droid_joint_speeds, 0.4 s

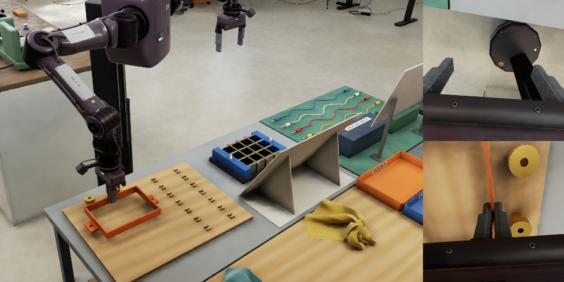R joints 85 120 -118 104 -58 -5 18, 165 -570 45, 0 0 -100, -81 58 0, 4. L joints 142 22 -111 114 -70 43 150, 387 47 378, 0 1 -100, -51 -86 -1, 110. Torso joints 841. Base. Camera 722 -1591 962, -20 83 -52, 97 26 5

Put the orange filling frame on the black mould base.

[-0.06, 0.10, 0.24, 0.11, -0.19, 0.03, 0.03, 1.00, 0.00, -0.01, 0.00, -0.01, 0.00, 0.00, 0.00, 0.00, 0.000, 0.000, 0.000, 0.000]
